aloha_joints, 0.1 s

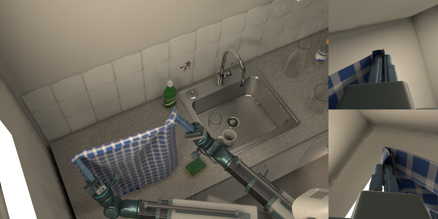R joints -63 77 87 156 -58 -50, 288 487 1525, -7 64 77, -8 76 -64, 2. L joints 104 22 46 152 -60 -43, 8 764 1523, 28 58 77, -33 -69 64, 3. Torso joints 853. Camera -387 295 2710, 50 18 -85, 33 -95 -1
[1.807, 0.022, 0.046, 2.649, -1.054, -0.749, 0.03, -1.104, 0.077, 0.087, 2.721, -1.004, -0.874, 0.03, 0.853]

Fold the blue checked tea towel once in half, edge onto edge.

[1.807, 0.022, 0.046, 2.650, -1.054, -0.750, 0.03, -1.104, 0.077, 0.087, 2.723, -1.006, -0.875, 0.03, 0.853]
